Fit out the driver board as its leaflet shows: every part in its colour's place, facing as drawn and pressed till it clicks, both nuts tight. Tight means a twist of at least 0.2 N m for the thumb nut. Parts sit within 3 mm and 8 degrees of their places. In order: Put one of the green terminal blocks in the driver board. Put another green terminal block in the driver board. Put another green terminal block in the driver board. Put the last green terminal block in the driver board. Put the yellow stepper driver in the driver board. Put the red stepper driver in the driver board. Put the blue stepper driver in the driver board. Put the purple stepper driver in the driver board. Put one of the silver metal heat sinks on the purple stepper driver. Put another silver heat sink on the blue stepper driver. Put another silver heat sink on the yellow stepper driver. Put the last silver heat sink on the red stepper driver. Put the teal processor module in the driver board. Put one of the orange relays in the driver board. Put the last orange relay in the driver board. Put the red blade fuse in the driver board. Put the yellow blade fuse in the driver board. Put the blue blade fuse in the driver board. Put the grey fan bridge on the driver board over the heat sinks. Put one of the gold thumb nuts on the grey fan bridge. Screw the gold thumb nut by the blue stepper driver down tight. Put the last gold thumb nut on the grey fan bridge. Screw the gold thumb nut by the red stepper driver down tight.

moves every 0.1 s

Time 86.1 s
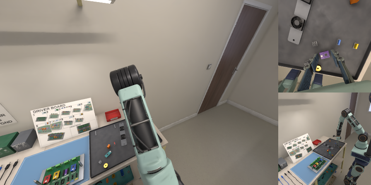C531 R501678365501600500559500580051e489532323

R500500500500500500460
R500500500500500500460
R500500500500500500460
R500500500500500500462
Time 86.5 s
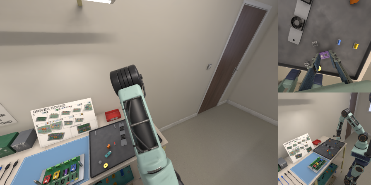C531 R501678365501600500559500580035e489532323

hold
hold
hold
hold
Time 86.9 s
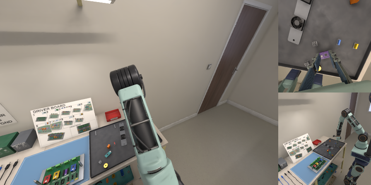C531 R501678365501600500559500580034e489532323

R500488500
R499475499e504484482
R492466496500499500500e502480474
R484466493500497500500e497480469
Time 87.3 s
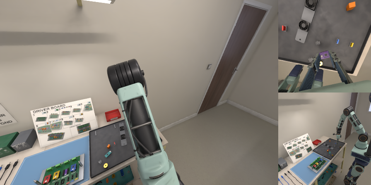C531 R499667364500600500559500581034e489526316

R470475487500492500500
R458486481499488500500
R453494479499486499500
R452497478500487500500
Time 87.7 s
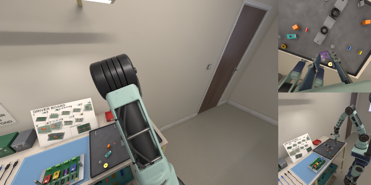C531 R481661356501600500543499590034e485521304

R452498478500488501500
R452498478500487501500
R452499478499487500500
R452498479499487500500
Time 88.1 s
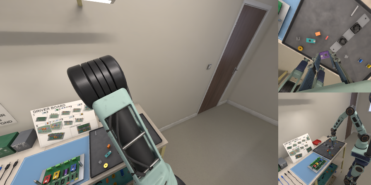C531 R460660346501600500525500597034e478521296

R452498478500487500500
R452498478500487501500
R453498479500487501500
R453498479500488501500
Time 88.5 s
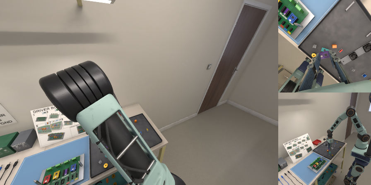C531 R439660337501600501506499600034e472522290

R452498479500488501500
R452498478500487500500
R453498479500487500500
R452499478499487501500
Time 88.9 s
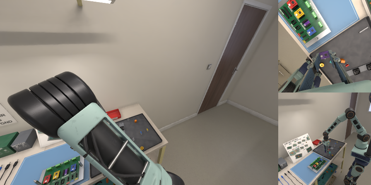C531 R418659327501600501486500599034e464526284

R453499478499488501500
R453498479500488501500
R451498478500487501500
R454500479500487500500
